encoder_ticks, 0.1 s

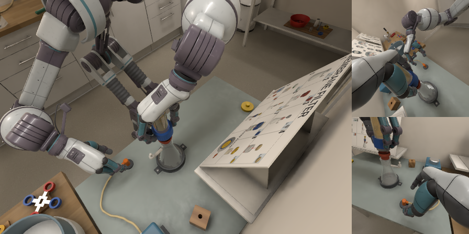R joints 5 45 50 124 74 -80 22, 483 -542 929, 10 42 -90, 97 -24 0, 43, tips 21 15 153, 21 101 155, 9 54 93. L joints 126 -11 -88 63 122 -68 -50, 617 -420 1056, 0 0 -100, 50 87 0, 51, tips 21 -21 153, 30 -91 155, 5 -93 155. Torso joints 400. Camera 848 -641 1525, -37 47 -80, 86 51 -9
2100,2558,2614,3460,2890,1134,2297,43,21,15,153,21,101,155,9,54,93,3479,1922,1051,2767,3433,1272,1481,51,21,-21,153,30,-91,155,5,-93,155,400

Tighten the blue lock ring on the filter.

2100,2558,2614,3460,2890,1134,2297,43,21,15,153,21,101,155,9,55,92,3476,1922,1050,2767,3431,1274,1480,36,23,-46,148,29,-77,152,6,-83,152,400
